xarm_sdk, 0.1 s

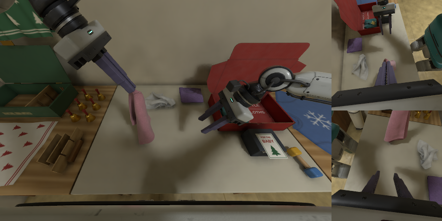R 402 -160 156, 1 49 -87, 100 -1 1, 51. L 426 111 332, -1 -47 -88, -100 1 0, 4. Base. Head 0 50. Camera 147 0 550, 64 0 -77, 0 -100 0
right.set_servo_cartesian([401.8, -159.7, 156.3, 179.6, -29.0, 89.7])
right.set_gripper_position(340)
left.set_servo_cartesian([425.6, 110.8, 331.9, 179.7, -27.8, -90.3])
left.set_gripper_position(24)
base.move(0.0, 0.0, 0.0)
head.move(-0.1, 49.9)

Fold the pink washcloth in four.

right.set_servo_cartesian([404.8, -147.7, 152.6, 179.6, -34.5, 89.7])
left.set_servo_cartesian([425.5, 110.8, 332.0, 179.7, -27.8, -90.3])
left.set_gripper_position(37)
base.move(-0.1, 0.0, 0.0)
head.move(-0.1, 49.8)
